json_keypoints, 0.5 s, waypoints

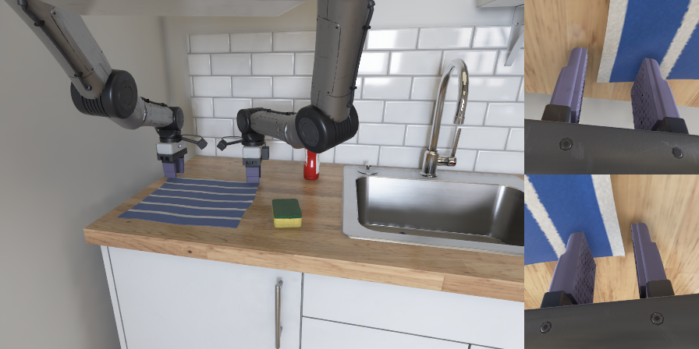R 485 -155 933, 0 0 -100, 97 -26 0, 33. L 578 91 933, 0 0 -100, -90 43 0, 39. Base. Camera -470 -24 1279, 93 -15 -33, -17 -99 -1
{"right": {"points": [485.0, -154.8, 1052.8, 459.6, -148.1, 932.7, 510.9, -161.6, 932.9]}, "left": {"points": [578.8, 91.2, 1053.3, 551.6, 104.2, 933.4, 605.1, 78.7, 933.2]}, "base": [0.0, 0.0, 0.000]}

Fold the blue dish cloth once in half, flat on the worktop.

{"right": {"points": [484.3, -154.7, 1038.5, 459.4, -148.1, 918.4, 509.9, -161.3, 918.6]}, "left": {"points": [579.7, 90.9, 1038.9, 555.5, 102.8, 919.1, 602.3, 80.0, 918.7]}, "base": [-0.1, 0.1, 0.000]}
